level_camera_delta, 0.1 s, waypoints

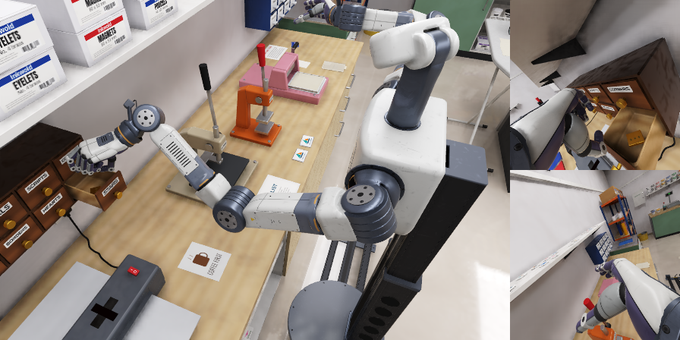R 163 423 1193, -82 39 42, 39 -15 91, 96, tips 15 -12 123, 21 106 124, 4 106 125, -13 107 122, -28 104 102. L -437 625 620, -42 89 -17, 77 45 45, 26, tips 16 -19 108, 16 -76 111, 6 -44 74, -10 -40 66, -22 -40 59. Base. Camera 1043, 0 71 71, 100 0 0

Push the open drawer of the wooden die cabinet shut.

R500500499 L567520479492523512526t501518516i499482514m500500500r500500500l500500500 B500500499
